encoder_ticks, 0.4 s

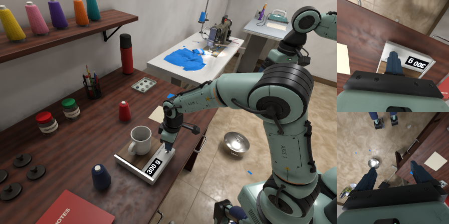R joints -39 21 12 76 -23 94 50, 295 40 327, 0 0 -100, 0 100 0, 94. L joints 24 5 -13 113 -14 44 25, 235 438 76, 0 0 -100, -82 57 0, 0. Torso joints 292. Camera -158 594 662, 69 -24 -68, -24 -97 9
1601,2288,2188,2916,1785,3116,2621,94,2325,2105,1899,3334,1891,2550,2330,0,292

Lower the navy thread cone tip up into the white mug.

1601,2288,2188,2916,1785,3115,2621,94,2326,2093,1899,3335,1895,2557,2324,40,292
